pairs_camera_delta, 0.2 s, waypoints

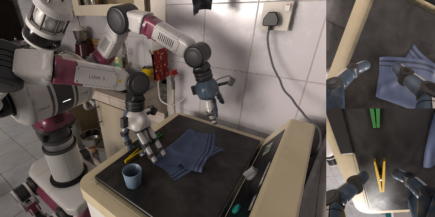R -92 137 691, -4 93 36, 80 25 -54, 35, tips 0 -27 145, 23 101 131, 0 25 147, -23 101 131. L 190 29 755, 33 88 34, -31 44 -84, 33, tips 0 27 145, 23 -100 131, 0 -24 147, -23 -100 131. Camera 459, -3 -89 -46

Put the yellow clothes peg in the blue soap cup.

R: position x=+0 y=+6 z=+3 rotation rx=+0.4 ry=-0.2 rz=+0.4 thumb thumb_x=+0 thumb_y=+0 thumb_z=+0 index index_x=+0 index_y=+2 index_z=-2 middle middle_x=+0 middle_y=+0 middle_z=+0 ring ring_x=+0 ring_y=+2 ring_z=-2 | L: position x=+0 y=+0 z=+0 rotation rx=+0.0 ry=+0.0 rz=+0.1 grip=-1 thumb thumb_x=+0 thumb_y=+0 thumb_z=+0 index index_x=+0 index_y=-3 index_z=-3 middle middle_x=+0 middle_y=+0 middle_z=+0 ring ring_x=+0 ring_y=-3 ring_z=-3
